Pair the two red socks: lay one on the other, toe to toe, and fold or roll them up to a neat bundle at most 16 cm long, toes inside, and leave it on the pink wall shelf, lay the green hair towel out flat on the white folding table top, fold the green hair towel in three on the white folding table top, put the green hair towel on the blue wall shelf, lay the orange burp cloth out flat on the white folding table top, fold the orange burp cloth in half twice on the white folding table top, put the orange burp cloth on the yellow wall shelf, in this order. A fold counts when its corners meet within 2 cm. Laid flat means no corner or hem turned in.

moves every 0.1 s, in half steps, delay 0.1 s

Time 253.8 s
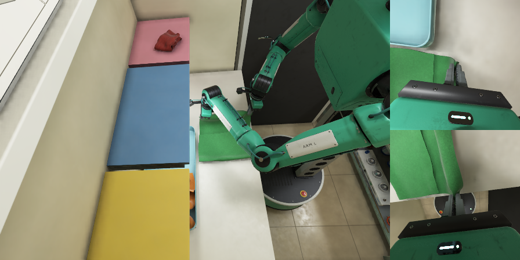C560 R556736409486599495496505600005e606701492 L492736405474596510503491599006e555682321

R501480442494502499500 L499480441511500502500e508498435
R502486444494502499500 L500486443508498500500
R503492448 L500492447508498500500
R504498452 L502498452510500500500
R501502457 L501502457510500500500
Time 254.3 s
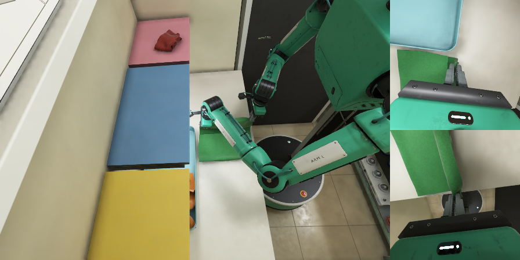C560 R557732395486599491498509600005e602705480 L491732391473595518503482598006e559683304

R500504461 L500504463508500500500
R501504477 L501506477506500501500
hold
R502500502 L502498500500500500500
hold
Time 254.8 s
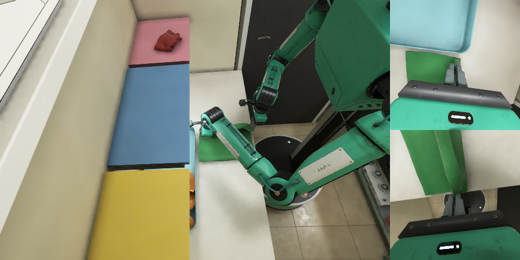C560 R556733387486599491498509600005e600706473 L491733383473593524503475597006e563684296

hold
hold
L500498502
R502498502
hold
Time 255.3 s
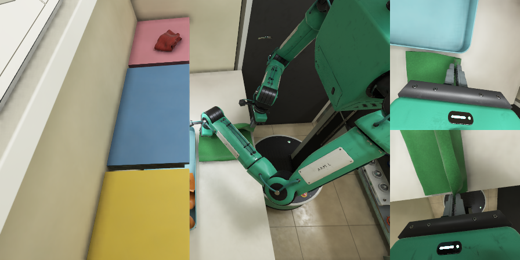C560 R556733387486599491498509600005e601706473 L491733383473593524503476597006e563684296

hold
hold
R502504489512502499500 L501502487506500501500
R502506479525502501500 L503506477513500501500
R502508473531502501500 L503508469516500500500
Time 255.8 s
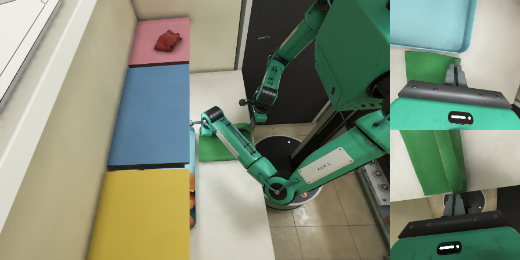C560 R556733387486599494498506600005e600707471 L491733383473593525503475597006e563684295

R502508473531502499495e451498437 L502510473516500500500
R504508472531502499500e405474458 L501510477517498502500
R503508475529500500500e349438474 L502512479516500500500
R500514484527502500500e349422474 L499512478516500500500
R499516486526502498500e382430459 L501516477515500501500
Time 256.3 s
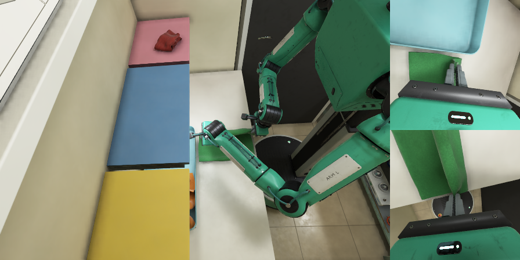C560 R557736380485597521499479598004e579701458 L491736376472588539503461592006e570686287

R502518481524502499500e414444445 L503518479515498501500
R502518479524502499500e435452439 L503518479515498503500
R502520483524502499500e451456437 L502520481515500501500
R501520485524502499500e463462436 L500520484515500501500
R501522487520502498500e477472444 L501522487513500501500
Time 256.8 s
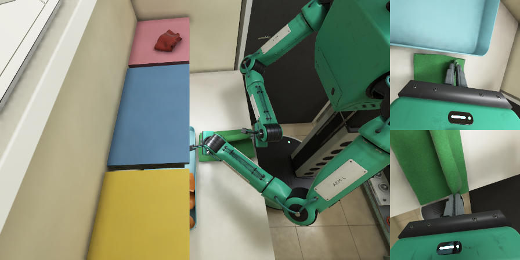C560 R556741375486589543501457590004e558687444 L491741370471582550503449586006e577688281

R502522489516502498500e489484451 L504522489510500500500
R502520489514502499500e496488454 L502520491508500500500
R502522491516502500500 L503522493508500500500
R501522494516502500500e502490452 L503522493510500500500
R503522495514502499500 L503520495510500500500
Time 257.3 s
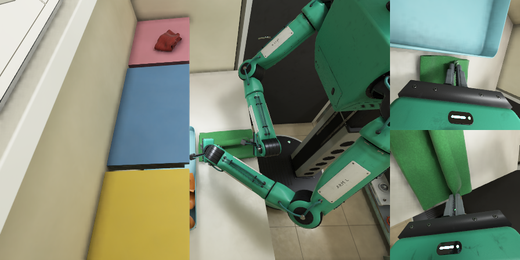C560 R556747372487581557502443582004e555683431 L491747367471577557503441581006e580690280

R502512498508500500500e500492471 L502514498
R502504500504500499500
R500498502
hold
hold
